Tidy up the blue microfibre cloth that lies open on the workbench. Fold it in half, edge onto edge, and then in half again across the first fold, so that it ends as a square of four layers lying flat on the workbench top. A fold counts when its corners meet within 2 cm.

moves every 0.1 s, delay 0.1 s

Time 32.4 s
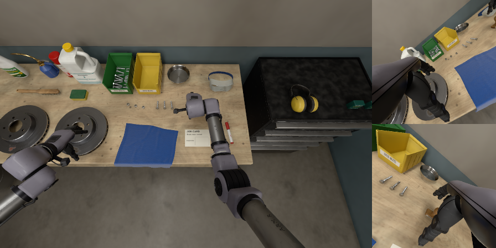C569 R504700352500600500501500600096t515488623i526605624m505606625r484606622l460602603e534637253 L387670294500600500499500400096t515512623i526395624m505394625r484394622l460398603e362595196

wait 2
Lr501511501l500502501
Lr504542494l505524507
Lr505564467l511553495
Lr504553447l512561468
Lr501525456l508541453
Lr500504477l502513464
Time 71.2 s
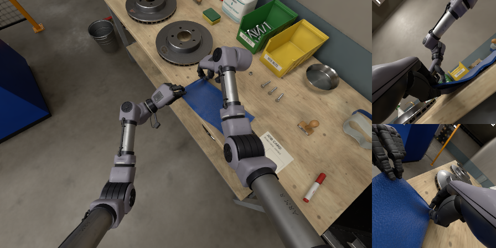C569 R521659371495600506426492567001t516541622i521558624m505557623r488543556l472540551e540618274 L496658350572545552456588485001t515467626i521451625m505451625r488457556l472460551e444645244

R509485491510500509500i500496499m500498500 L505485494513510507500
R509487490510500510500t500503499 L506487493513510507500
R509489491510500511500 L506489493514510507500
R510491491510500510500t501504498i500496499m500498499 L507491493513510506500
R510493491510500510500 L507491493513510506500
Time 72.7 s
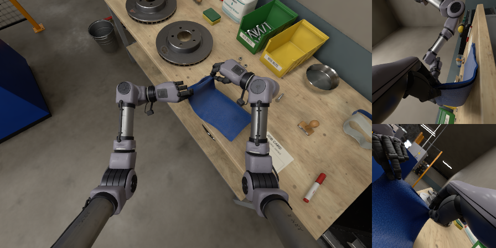C569 R530646362460581543439442554000t516542623i521557625m505555624r488543556l472540551e557640252 L503646341581539545442564550000t516467626i521451625m505452625r488457556l472460551e446639254

B496497500
L500500500 B486490500
B472480500
R503502496500500500500 B461472500
B454467500
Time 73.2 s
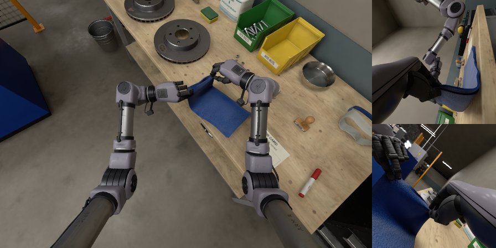C569 R530646362460581543439442554000t516542623i521557625m505554623r488543556l472540551e556640254 L503646341581539545441564550000t516467626i521451625m505452625r488457556l472460551e445639256

B452466500
B455468500
B462473500
B472480500
L498499502501500500500 B485489500
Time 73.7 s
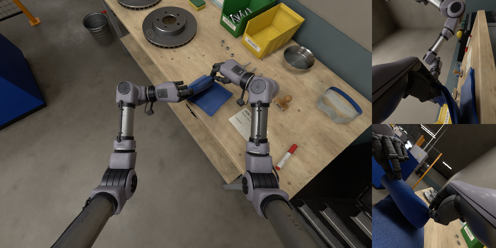C569 R530647362460581543439442554000t516542623i521557625m505554623r488543556l472540551e556640254 L504646341581539545442564550000t516467626i521451625m505452625r488457556l472460551e445639256

hold
L498499503
hold
hold
hold
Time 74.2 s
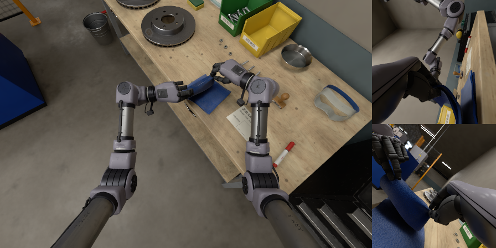C569 R530646362460581543439441554000t516542623i521557625m505554623r488543556l472540551e557640252 L503646341581538545442564550000t516467626i521451625m505452625r488457556l472460551e446639254

hold
hold
hold
R501500500 L501500500
R505502501501500501500 L506502501504503502500
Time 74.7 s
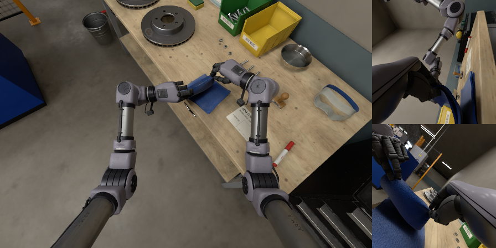C569 R530646362460581543439441554000t516542623i521557625m505554623r488543556l472540551e557640252 L503646341581538545442564550000t516467626i521451625m505452625r488457556l472460551e446639254

R511505502502500502500 L511505501508506504500
R517507503502500503500 L516506502512508506500
R519508503503500503500 L518508501514509507500
R517509502503500503500 L517509500514509507500
R515512500503500503500 L515511500514510507500
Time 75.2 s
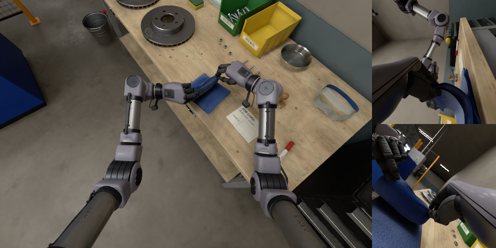C569 R537649363457577546442437551000t516542623i521557625m505554623r488543556l472540551e564640251 L510649342583537542444548567000t516466626i521450625m505452625r488457556l472460551e451635260

R512513498503500504500m500498500 L512513498514510508500
R511514497503500504500 L510514497514510508500
R508515495503500503500 L507516496514509508500
R506515494503500503500 L505515496512508507500
R503512495 L503513495510507505500
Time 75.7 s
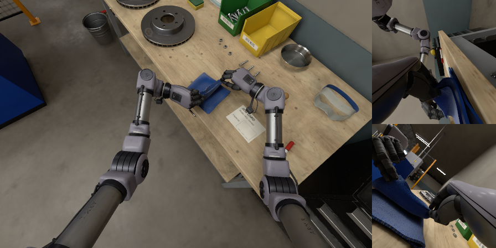C569 R542656362453572550445431548000t516542623i521557625m505553624r488543556l472540551e571641248 L516656340585538538452522585000t516466626i521450625m505452625r488457556l472460551e457629266

R503510496502500502500 L502510496508505504500t500483495i499508497m500505498
R502506497t500500499i500499499m500503500r500499502l500499502 L500505498t500491497i500500499m500497500r500501502l500501501
Rt500488501i501509500m500512501r500497506l500499504 L499501499501501501500t499505499i501485502m500482501r500503506l501502505
R501500499t499480502i501515501m500518502r500499507l501498508 Lt499515499i502475501m500476501r500501507l501502507
Rt500481502i501515501m500516501r500499506 L498499500t499517499i502475500m500479500r500501506l500500506
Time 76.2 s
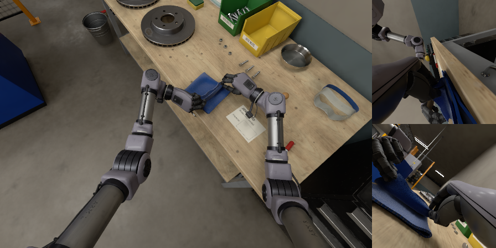C569 R543660360451570552447429546008t516537623i522560625m505560624r488541559l473539554e573642246 L516660339585538536457512590008t516468625i521446627m505443626r488459559l473462554e459628266

R501500499r500499505 Li502482498m500485499r500501505l500500504
R501500498i500503500m500503500 L499500499t500506500i501492498
L499499500m500496500
R502499499r500500501 L499499500
R502499499 L499499499
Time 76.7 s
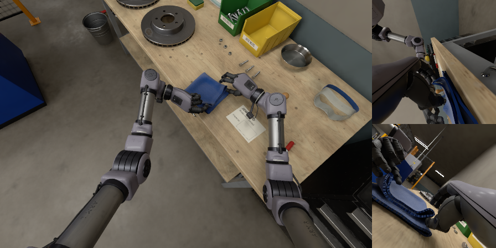C569 R544660360451570552447429546036t515521624i523573626m505572625r489540566l473538559e573642245 L516659338585538536457512589045t515484625i523423625m505423625r489460566l473462559e458628266

R502500498499500499500 L498500499
R502500496496499496500 L497499499
R502499494493499493500 L496497499
R503498493490500490500 L495496498
R504499492487500488500 L494496497
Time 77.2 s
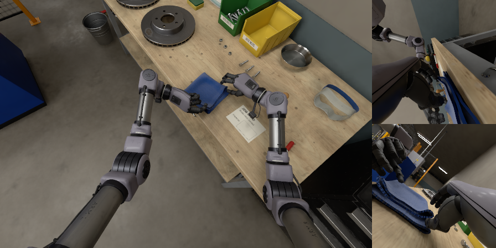C569 R545659357455576547442436550036t515521624i523573626m505572625r489540566l473538559e573642245 L514658338585538536457512589045t515484625i523423625m505423625r489460566l473462559e458629265

R504499492486500487500 L493496496
R505499493486500486500 L493495497
R505499495487500487500 L493495497
R505501495487500487500 L493495497
R504502496487500487500 L493494497
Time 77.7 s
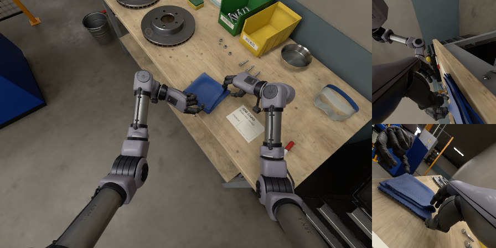C569 R548660353475593526431463562036t515521624i523572626m505572625r489540566l473538559e568641249 L511656336585538536457512589045t515484625i523423625m505423625r489460566l473462559e456632263

R503504496486500486500 L492491498499499500500
R503505497487500487500 L491489500497498499500
R502506498489500489500 L491488501496498498500
R501506498492500492500 L493490501497498498500
R501504499494500494500 L495492500497498498500
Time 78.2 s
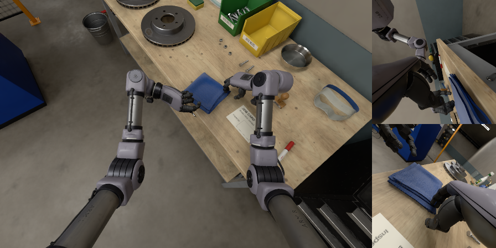C569 R551663351495600505426493567036t515521624i523572626m505572625r489540566l473538559e560637257 L506651336585538537455516588045t515484625i523423625m505423625r489460566l473462559e453633262

R501502499496500496500
L499498500
hold
L500500500
hold
hold
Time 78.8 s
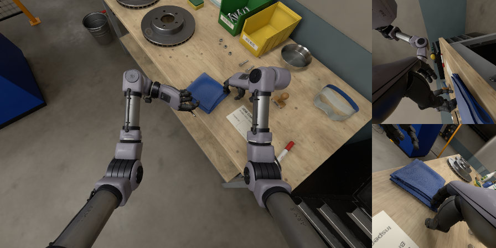C569 R551663350500600500426500567036t515521624i523572626m505572625r489540566l473538559e558635259 L505649336585538537454518587045t515484625i523423625m505423625r489460566l473462559e451634261

R500494500502500502500 L497494502498498499500
R501486499504500503500 L494488504496496498500
R503478497506500505500 L491482504494495497500
R506473495508500508500 L491479504492495496500
R509472492509500510500 L491480504493495496500
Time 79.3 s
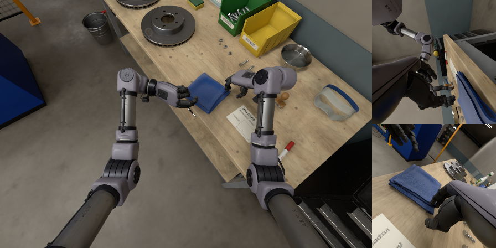C569 R551657349494600507426491567036t515521624i523572626m505572625r489540566l473538559e560636258 L503644337584538539450526583045t515484625i523423625m505423625r489460566l473462559e449634261

R511475490510500511500 L494484504494496497500
R512479488511500511500 L495488503495497497500
R512482488511500511500 L496490502496497498500
R510485489510500510500 L497493501498498498500
R508489492508500508500 L499495501499499499500
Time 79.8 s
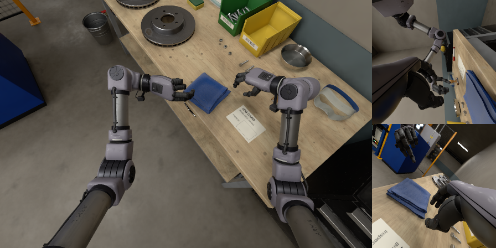C569 R556645345477594525430466563036t515521624i523572626m505572625r489540566l473538559e576640247 L500636339583538541446536576045t515484625i523423625m505423625r489460566l473462559e445634261

R504494495504500505500 L499497501
hold
hold
hold
hold
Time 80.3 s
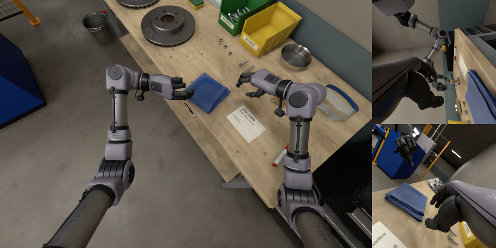C569 R558642343472591530433459561036t515521624i523572626m505572625r489540566l473538559e584640241 L499635339583538541446536576045t515484625i523423625m505423625r489460566l473462559e445634261

hold
hold
hold
hold
hold
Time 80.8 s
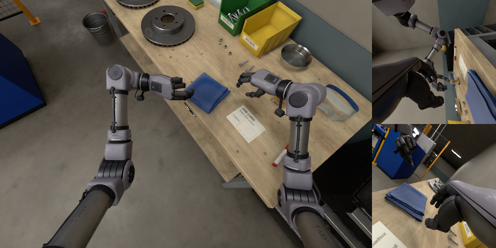C569 R558642343472591530433459561036t515521624i523572626m505572625r489540566l473538559e584640242 L499635339583538541446536576045t515484625i523423625m505423625r489460566l473462559e445634261

hold
hold
hold
hold
hold
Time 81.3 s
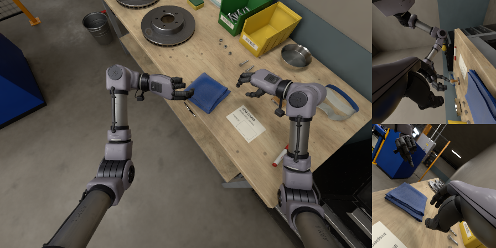C569 R558642343472591530433459561036t515521624i523572626m505572625r489540566l473538559e584640242 L499635339583538541446536576045t515484625i523423625m505423625r489460566l473462559e445634261

done
